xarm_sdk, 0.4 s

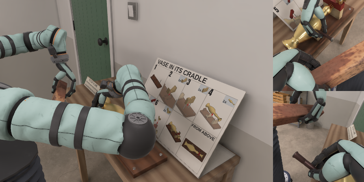R 398 -140 127, -52 14 -84, 31 95 -4, 6, tips 13 29 104, 17 48 105, 4 48 105. L 329 -29 191, -62 0 -79, -73 37 57, 31, tips 11 -17 104, 18 -60 105, 4 -62 105. Base. Camera 37 -696 522, 66 62 -44, 68 -73 0
right.set_servo_cartesian([398.3, -139.7, 126.5, -177.3, -32.6, 160.2])
right.set_gripper_position(63)
right.move_thumb(12.7, 29.4, 104.4)
right.move_index(17.4, 47.6, 105.1)
right.move_middle(4.2, 48.4, 105.1)
left.set_servo_cartesian([329.5, -29.5, 190.7, 143.8, -13.4, -107.1])
left.set_gripper_position(331)
left.move_thumb(10.5, -17.2, 104.3)
left.move_index(17.5, -60.1, 105.1)
left.move_middle(3.8, -62.4, 104.6)
base.move(0.0, 0.0, 0.0)

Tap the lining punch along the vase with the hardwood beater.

right.set_servo_cartesian([394.1, -144.7, 128.9, -177.3, -32.7, 160.2])
right.set_gripper_position(0)
right.move_thumb(12.4, 41.4, 100.4)
right.move_index(16.7, 40.3, 102.5)
right.move_middle(3.6, 42.7, 102.3)
left.set_servo_cartesian([327.8, -29.6, 194.1, 142.3, -13.8, -107.6])
left.set_gripper_position(170)
left.move_thumb(17.3, -47.4, 94.1)
left.move_index(17.3, -41.9, 99.9)
left.move_middle(3.9, -51.8, 101.3)
base.move(-0.1, 0.1, 0.0)
